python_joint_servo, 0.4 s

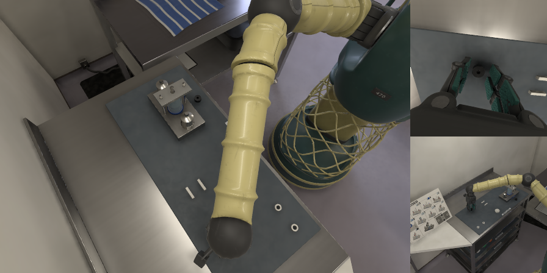R joints 119 17 43 66 -48 -72 -125, 940 -143 37, 0 0 -100, -42 -91 0, 42. Torso joints 524. Camera 995 -165 755, -34 -26 -90, -64 76 2
arm.servo_j([2.073, 0.302, 0.759, 1.152, -0.839, -1.264, -2.179])
arm.gripper.move(0.042)
torso.move(0.524)

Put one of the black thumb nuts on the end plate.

arm.servo_j([2.068, 0.303, 0.755, 1.157, -0.842, -1.250, -2.177])
